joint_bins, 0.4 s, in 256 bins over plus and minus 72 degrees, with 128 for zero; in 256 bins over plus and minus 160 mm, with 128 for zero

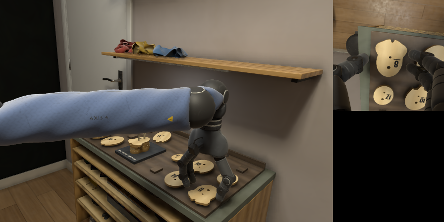R joints 30 21 41 61 -41 -98 -82, 757 -765 55, 1 0 -100, 20 98 0, 78, tips 0 -51 177, 15 49 178, -15 49 178. Torso joints 946. Base. Camera 193 -953 441, 83 47 -28, 50 -86 4

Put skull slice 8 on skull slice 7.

128 128 128 127 128 130 128 131 128 128 128 128 128 128 128 128 128 128 128 128 128
